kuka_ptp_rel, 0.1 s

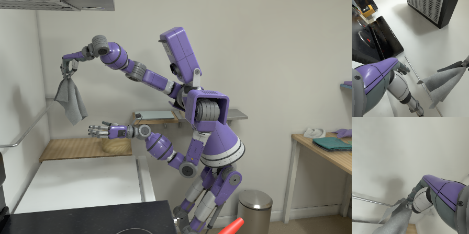R joints 140 -2 -72 44 41 -94 58, 674 -34 507, 34 -16 -93, 84 -38 37, 0, tips 15 39 124, 20 51 126, 9 51 127, -12 46 119. L joints 29 -10 -27 122 -54 -41 125, 546 17 271, 84 -52 12, -52 -85 -8, 96, tips 15 12 123, 21 -105 124, 4 -106 125, -13 -106 122. Torso joints 448. Base. Camera 534 1388 724, -25 -92 -29, -97 26 2

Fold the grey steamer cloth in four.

R: PTP_REL {A1 0.38, A2 -0.88, A3 -1.17, A4 -1.83, A5 0.79, A6 0.57, A7 0.08}
L: PTP_REL {A1 0.12, A2 0.09, A3 -0.37, A4 -0.55, A5 -1.34, A6 -0.34, A7 1.62}
L: GRIP(95.5)
